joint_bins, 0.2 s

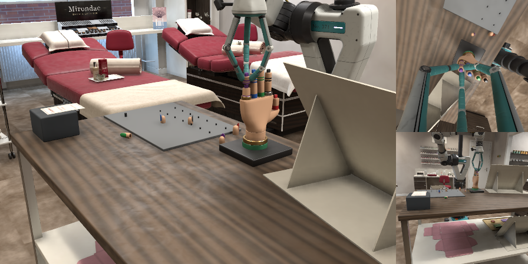R joints 131 20 -106 94 -58 86 79, 462 36 1072, 1 0 -100, -98 19 -1, 12, tips 0 -15 198, 9 5 197, -10 5 198. Torso joints 279. Base. Camera 1196 757 1285, -59 -74 -33, -78 63 -2

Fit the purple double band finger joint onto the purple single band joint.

129 129 128 130 127 127 130 0 128 128 128 128 128 128 128 128 128 128 128 128 128
